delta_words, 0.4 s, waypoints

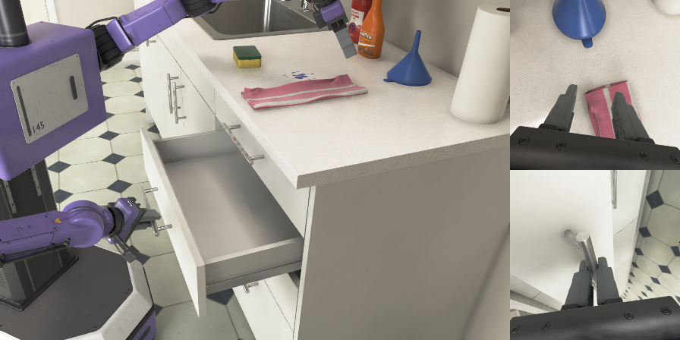R -225 700 870, 48 50 73, -53 82 -21, 12. L 241 358 1130, 49 87 -3, -6 0 -100, 50. Camera 1360, 2 54 84, 100 -3 0

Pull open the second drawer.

R left 69 down 1 near 26 tipleft 1 close 12 L near 1 tipaway 0
